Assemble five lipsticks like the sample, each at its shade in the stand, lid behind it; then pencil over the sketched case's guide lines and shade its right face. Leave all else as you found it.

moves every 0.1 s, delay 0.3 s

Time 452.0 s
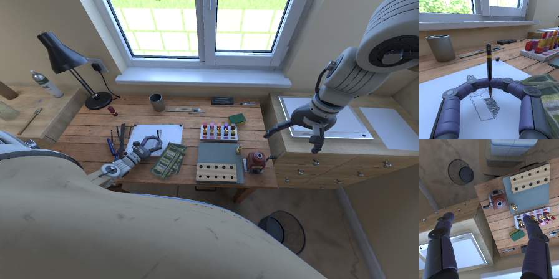C557 R564593309500600500407500537126t500426646i500574647e598513270 L430659356553517583585500447000t500509630i500494631e399597262

hold
L502499499
L505498497
L507498495
L507499495
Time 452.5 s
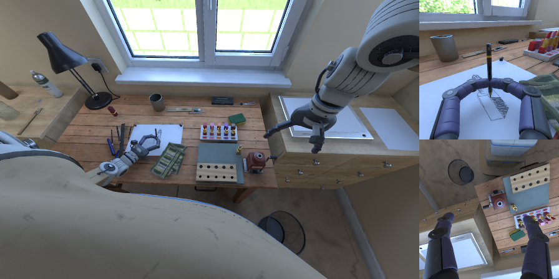C557 R564593309500600500407500537126t500426646i500574647e598513270 L427659357553517583585500447000t500509630i500494631e399597264

L506499496
L506499495
L506499495
L503499497
L499498500
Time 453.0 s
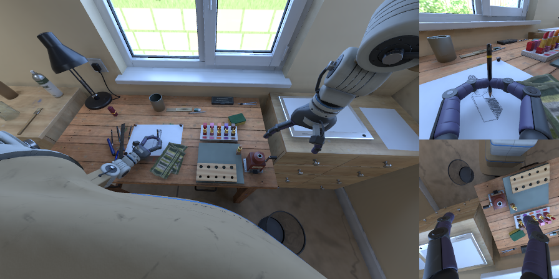C557 R564593308500600500407500537126t500426646i500574647e598512270 L430659356552517583585500447000t500509630i500493631e399598262

L496499502
L495499503
L495498503
L494498503
L494499502
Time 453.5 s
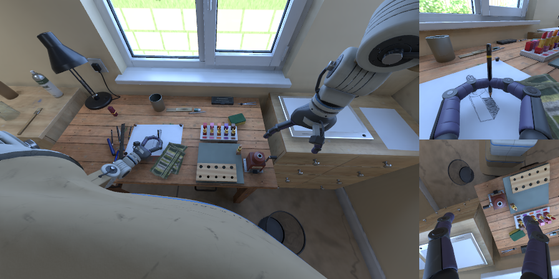C557 R564593309500600500407500537126t500426646i500574647e598513270 L430659356552517583585500447000t500509630i500494631e399598262

L496499502
L497498501
hold
hold
hold
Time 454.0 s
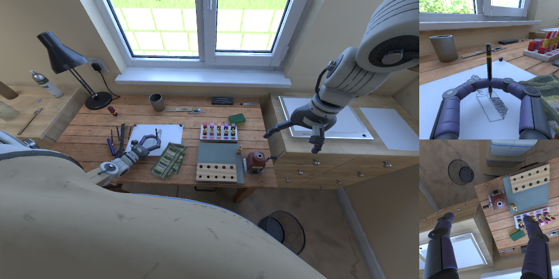C557 R564593308500600500407500537126t500426646i500574647e598512270 L427659358553517583585500447000t500509630i500494631e399597265

L502499498
L504499497
L506498496
L506498496
L506499496
L505499496
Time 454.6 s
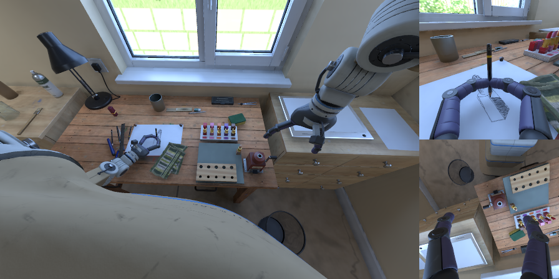C557 R564593308500600500407500537126t500426646i500574647e598512270 L427659358552517583585500447000t500509630i500493631e399597264

L505499495
L505499495
L503499497
L499499500
L497499502
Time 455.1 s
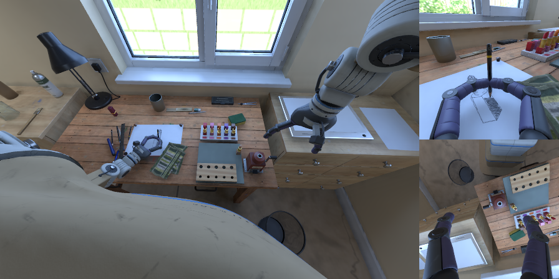C557 R564593308500600500407500537126t500426646i500574647e598512270 L430659356552517583585500447000t500509630i500493631e400598262

L495499503
L494498503
L494498503
L494499503
L495499503
